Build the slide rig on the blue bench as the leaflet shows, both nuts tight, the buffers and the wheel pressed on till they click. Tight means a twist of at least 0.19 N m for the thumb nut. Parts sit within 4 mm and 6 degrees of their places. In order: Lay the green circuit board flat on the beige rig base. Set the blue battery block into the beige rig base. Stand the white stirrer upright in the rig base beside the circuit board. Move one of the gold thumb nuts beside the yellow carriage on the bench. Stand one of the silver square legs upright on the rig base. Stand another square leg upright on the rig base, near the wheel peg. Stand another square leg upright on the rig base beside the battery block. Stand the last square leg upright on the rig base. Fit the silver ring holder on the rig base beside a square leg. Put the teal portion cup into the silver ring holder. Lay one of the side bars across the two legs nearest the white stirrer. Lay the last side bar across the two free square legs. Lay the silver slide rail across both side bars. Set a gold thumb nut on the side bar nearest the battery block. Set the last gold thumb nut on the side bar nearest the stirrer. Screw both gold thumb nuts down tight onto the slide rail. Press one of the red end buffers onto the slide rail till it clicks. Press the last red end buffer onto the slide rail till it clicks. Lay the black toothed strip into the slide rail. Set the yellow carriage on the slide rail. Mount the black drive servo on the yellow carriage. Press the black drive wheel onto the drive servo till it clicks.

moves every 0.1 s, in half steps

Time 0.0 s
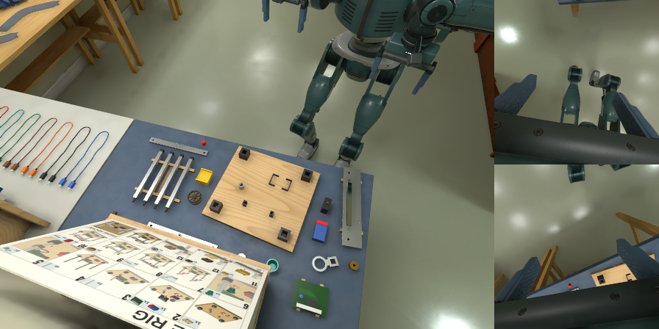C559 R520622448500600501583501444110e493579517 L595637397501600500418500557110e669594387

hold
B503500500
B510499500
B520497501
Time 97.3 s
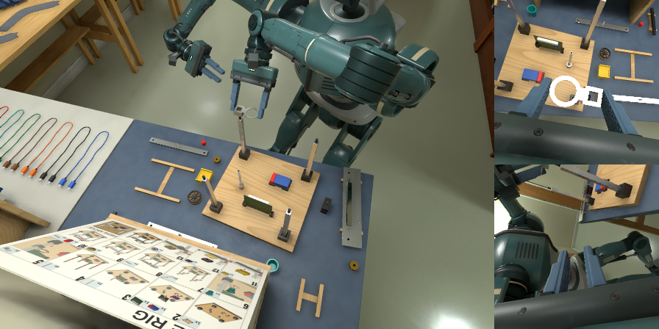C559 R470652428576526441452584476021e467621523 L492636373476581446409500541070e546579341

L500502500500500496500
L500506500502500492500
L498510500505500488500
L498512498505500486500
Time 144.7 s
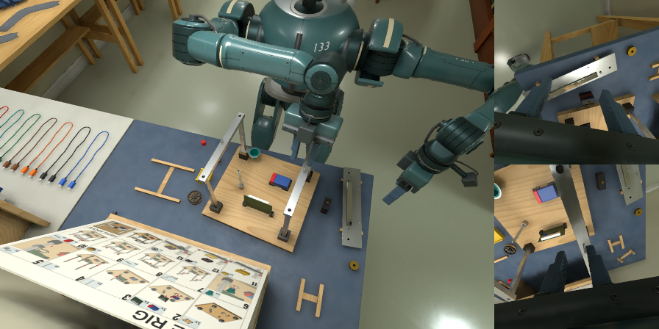C559 R523634334490597477587497451029e463586382 L584664324478597491427478435074e656621374

R418482578503536490500 L465544512495556482500
R408496585503538490500e399490559 L467546512497556484500
R407500587503538490500e398492567 L467546512499556484500
R409502587503536490500e404498573 L469546514499556484500
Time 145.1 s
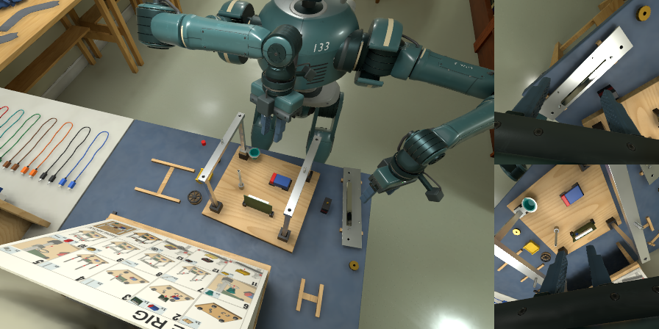C559 R505631350492598480571492430029e442583394 L577674327488599495405487471074e650620365

R409500587502536492500 L467544512501556484500
R407500587504538492500 L469544512503554486500
R407502587504538492500 L471544511505550486500
R410502586502538492500 L482542507503536490500
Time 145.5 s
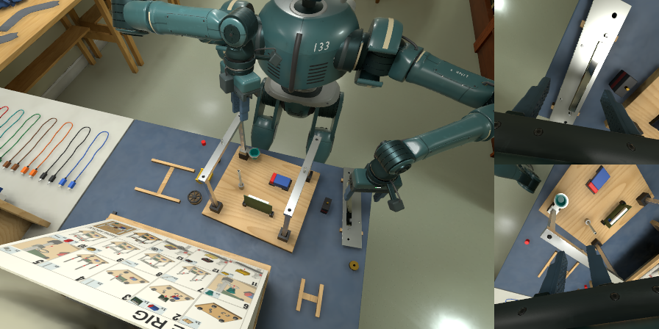C559 R485631368493598484549489414029e423586411 L571683329498600500401498510074e642621356

R410504586502538492500e432532609 L490538505502522496500
R418510580504534492500e445536605 L496524502
R433516565504528494500 L498508500500502500500
R458528538504522496500
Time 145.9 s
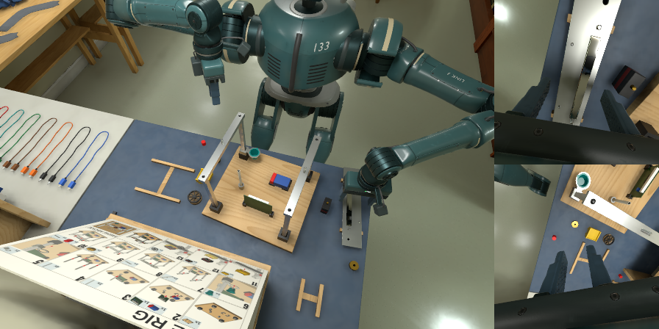C559 R468633384495599487526488404029e410593432 L569688330500600501402499520074e640622353

R483538515502516498500
R498528502502508500500
hold
hold
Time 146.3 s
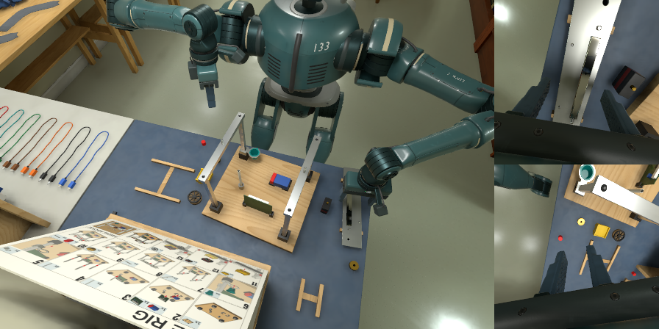C559 R466638386495599488519489402029e408597435 L569688329500600501402499520074e640622353

hold
L500512500
L500524502
L500534502
L498534500
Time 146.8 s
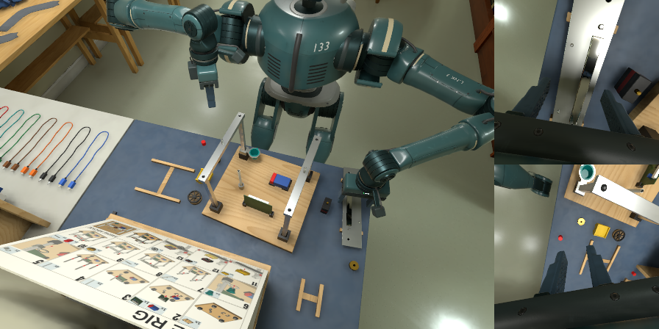C559 R466638385495599488519489402029e408597435 L569692330500600501402499519074e639624353

L498530500
L500522500
L500512500
hold
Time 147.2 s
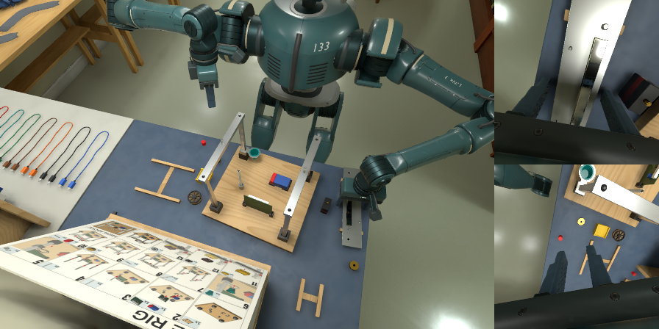C559 R466638385495599488519489402029e408597435 L569697330500600501402499519074e639625353

hold
L500500500500500500460
L500500500500500500460
L500500500500500500460
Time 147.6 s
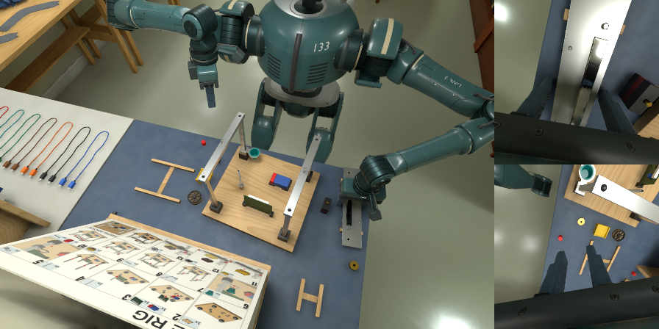C559 R466638385495599488519489402029e408597435 L569697330500600501402499519063e639625353

L500500500500500500460
L500500500500500500460
L500500500500500500490
L500500500500500500490
L500500500500500500490
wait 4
L500476500
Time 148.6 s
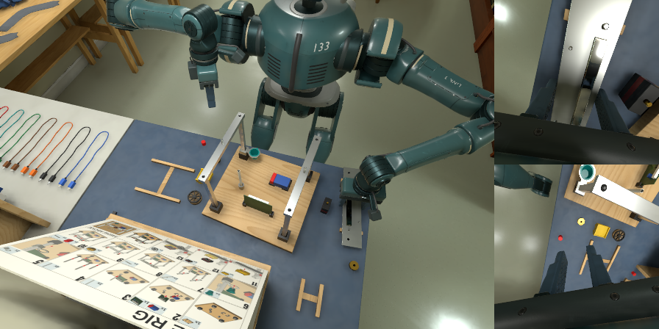C559 R466638385495599488519489402029e408597435 L569697330500600501402499519055e639625352

L500450500500496500500e506478506
L500420500498486500500e510466508
L500400500498474500500
L500388500500468500500
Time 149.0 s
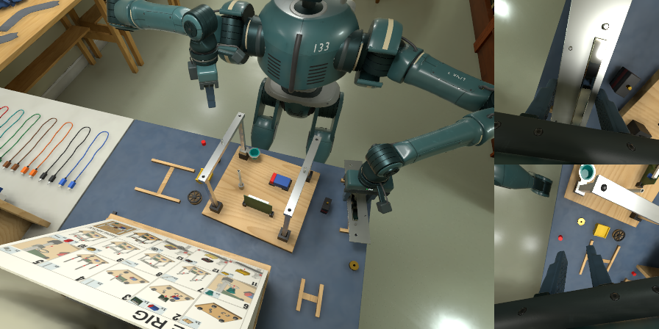C559 R466638385495599488519490402029e408597435 L569683330500600500401500510055e640620354

L500380500500464500500
L500380500500462500500
L498378498500462500500
L494382500500462500500e484456495
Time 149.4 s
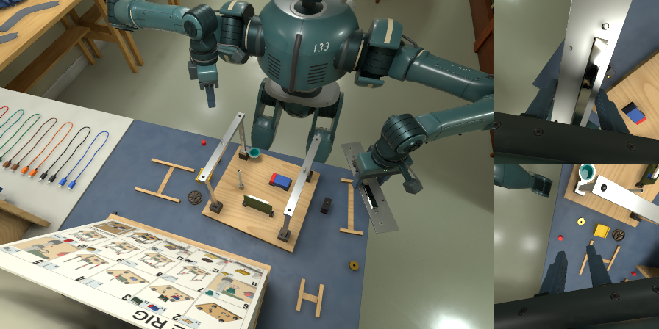C559 R466638385495599488519489402029e408597435 L569658330500600500401500483055e640613355

L488380501500462500500e476448493
L466390508500462500500e459442484
L439406513500462500500e439442475
L413438520500464500500e423444470
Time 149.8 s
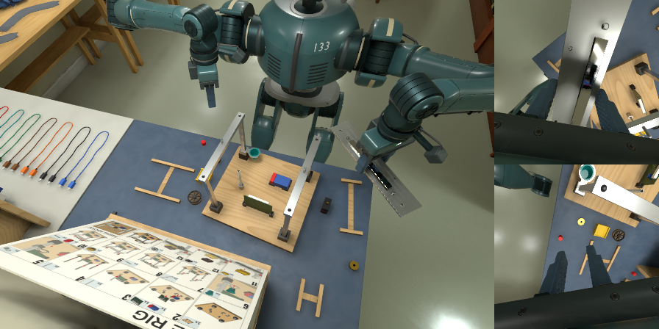C559 R466638385495599488519489402029e408597435 L562635331500600500410500457055e632601351

L395464523500464500500e413450470
L387484524500462500500e403456471
L385494524500462502500e401462477
L383500526500462502500e397466483
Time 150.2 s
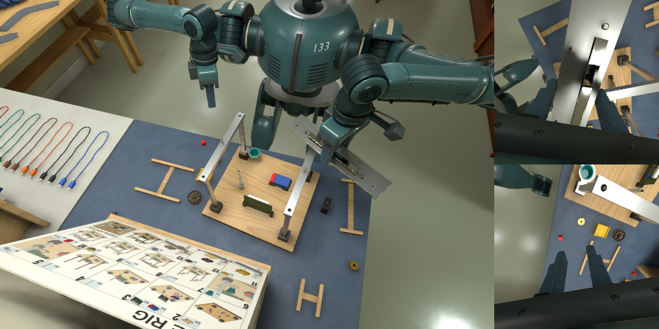C559 R466638385495599488519490402029e408597434 L539630336501600500425501434055e612592345

L385500526500462502500e396470491
L383500526500462502500e390474496
L385500524500464502500e392478504
L397504521500468500500
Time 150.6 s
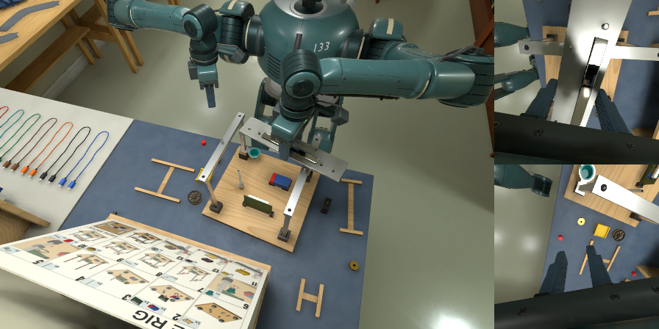C559 R466638385495599488519490402029e408597434 L515631341501600501446501416055e589586344

L415506518498474502500
L443514511498482502500
L472520505500490502500
L490516501
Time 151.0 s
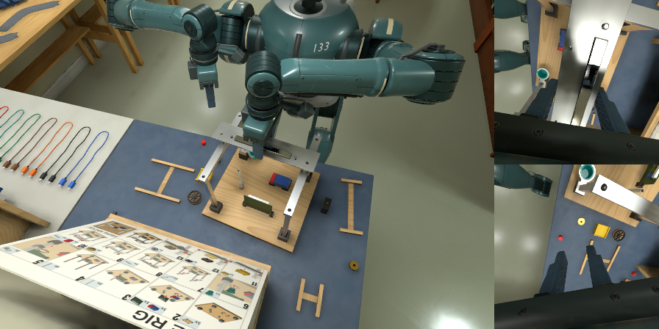C559 R466638385495599488519489402029e408597435 L502634343501600500459500409055e577586345

hold
L500500500
hold
hold
L502500500
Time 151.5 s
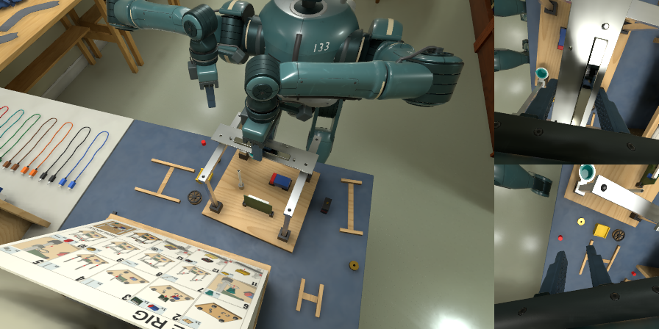C559 R466638385495599488519489402029e408597435 L501635343500600500459500409055e577586345

L502502500498500500500
L500504500
L500506500
L500508500
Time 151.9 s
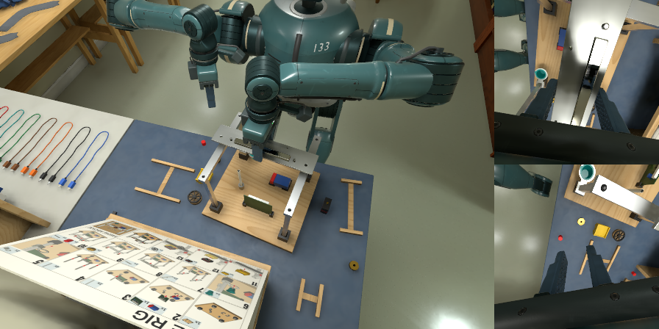C559 R466638385495599488519489402029e408597435 L502636343500600500459500409055e577586344

L500508500
L500508500
L500510500
L500510500
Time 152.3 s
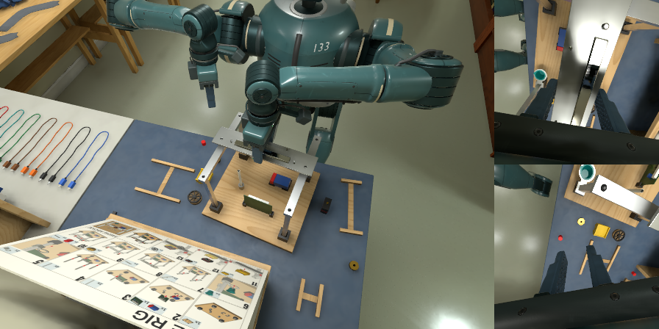C559 R466638385495599488519489402029e408597435 L502638343500600500459500409055e577587344

L500510500
L500508500
L500508500
L500508500
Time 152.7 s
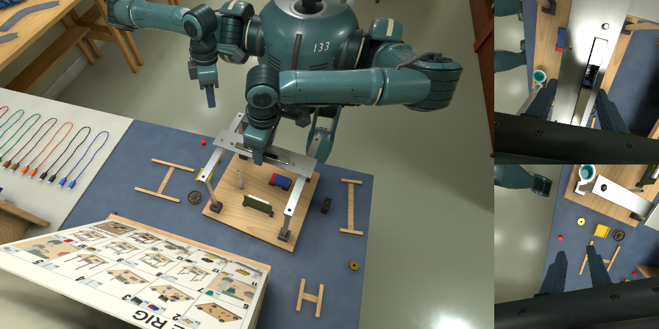C559 R466638385495599488519489402029e408597435 L502640343500600500459500409055e577588343

L500510500
L500510500
L502508502
L502504502
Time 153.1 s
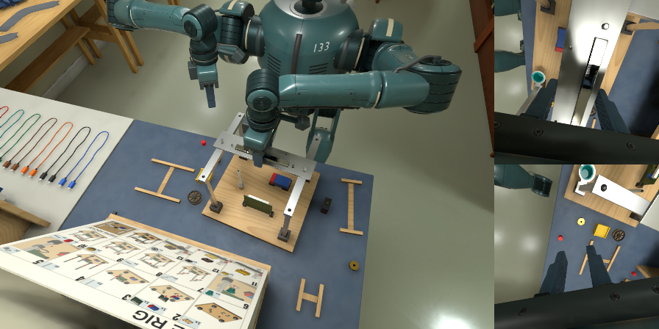C559 R466638385495599488519489402029e408597435 L502642343500600500459500409055e577589343

L500502500
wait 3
L500498500500500500500
hold
hold
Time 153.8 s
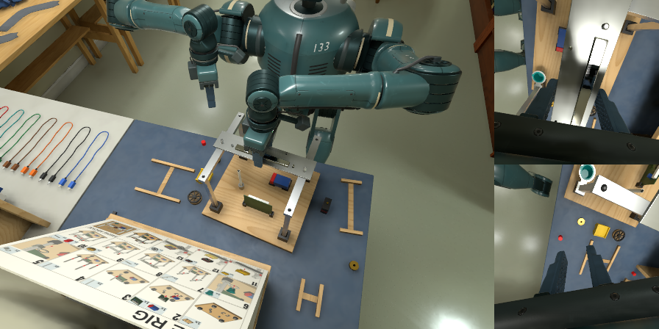C559 R466638385495599488519490402029e408597435 L502642343500600500459500409055e577589343

hold
L500500500500500500510
hold
hold
hold
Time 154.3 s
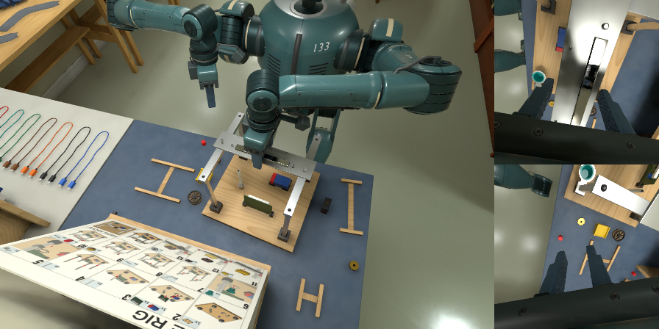C559 R466638385495599488519489402029e408597435 L502642343500600500459500409065e577589343

hold
hold
L502478498498500500500
L508456492498500500478
L534450468498496500500
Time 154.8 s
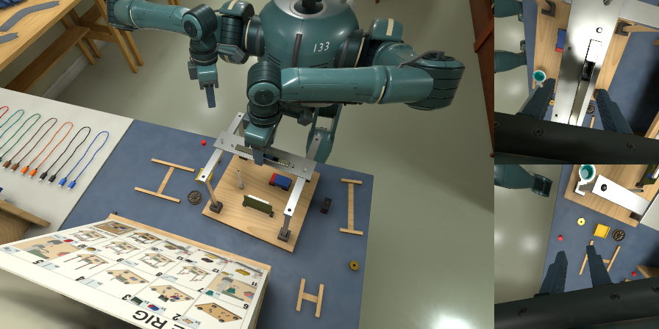C559 R466638386495599488519489402029e408597435 L503636342500600499459499409056e578588344

L561458441500492500500
L580466420500490500500
L587474412500490500500
L589482410500490500500
